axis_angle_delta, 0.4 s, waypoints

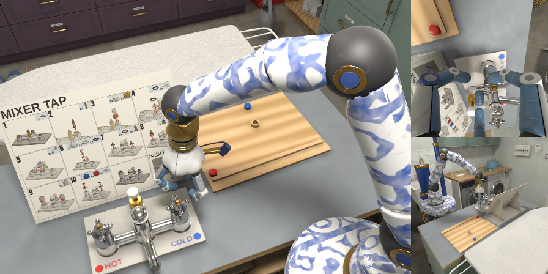R 392 310 117, -3 4 -100, -76 65 5, 35, tips 0 -26 132, 22 13 133, -22 13 132. Base. Camera -121 432 853, 64 -22 -73, -35 -94 -3

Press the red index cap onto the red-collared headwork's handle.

position: 6.1 -6.5 -2.0; rotation: -0.11 -0.09 0.99 12.0; gripper: 3.5; thumb: 0.0 0.0 0.0; index: 0.0 0.0 0.0; middle: -0.1 0.0 0.0
base: 0.0 0.0 0.0
